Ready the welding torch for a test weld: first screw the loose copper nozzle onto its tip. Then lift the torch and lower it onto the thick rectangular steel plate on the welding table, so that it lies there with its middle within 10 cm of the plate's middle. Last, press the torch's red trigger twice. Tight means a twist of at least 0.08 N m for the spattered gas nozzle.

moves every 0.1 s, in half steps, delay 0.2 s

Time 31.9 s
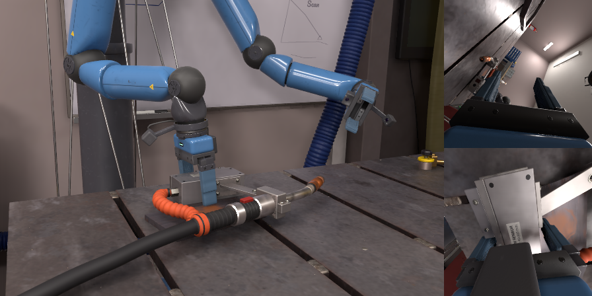C513 R489580479510599501545496411094e420514527 L582542516468511406535409478070e528508594

R498426492500498500460
R515440469500496504460
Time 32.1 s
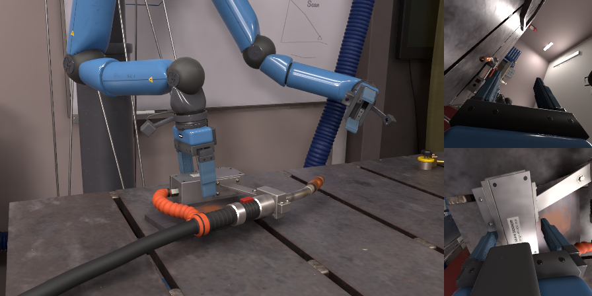C513 R489574478511599501545496411094e420514527 L581542516468511406535409478070e528508594

R534462444499492506460
R546476432499488506500
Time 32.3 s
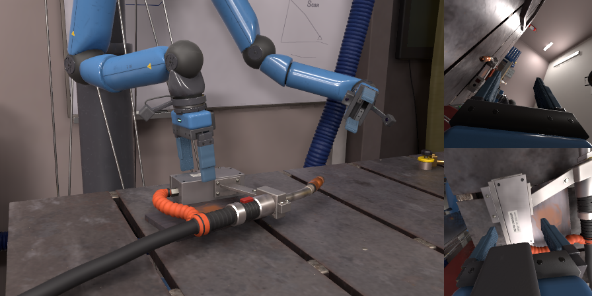C513 R489566477510599501546496412094e421514528 L581542516468511406535409478070e528508594

R548482428499488506500
R548490428499490506460
